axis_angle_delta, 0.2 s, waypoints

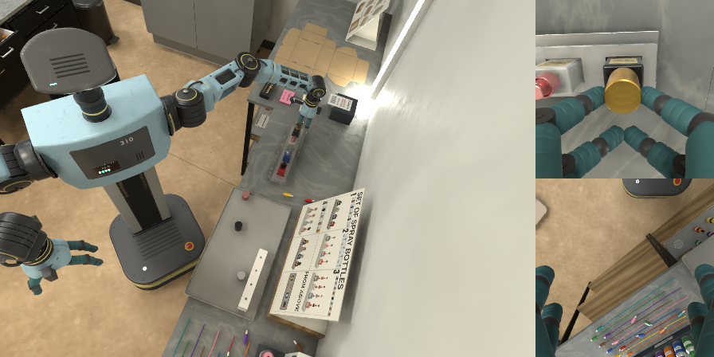R 357 -201 399, 0 0 -100, 0 100 0, 112, tips 19 -66 131, 19 66 131, -19 66 131, -19 -66 131. L 73 758 108, 1 -1 -100, -61 79 -1, 24, tips 19 18 131, 19 -21 131, -19 -7 127, -19 7 127. Base. Camera 711 15 1198, -37 35 -86, 51 85 13

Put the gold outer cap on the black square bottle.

right position: 0.0 0.0 0.0
left position: 0.0 0.0 -1.5; gripper: 0.7; thumb: 0.0 -1.0 -0.3; index: -0.2 1.8 -0.6; middle: 0.0 0.3 -0.1; ring: 0.0 -0.2 -0.1
base: 0.0 0.0 0.0
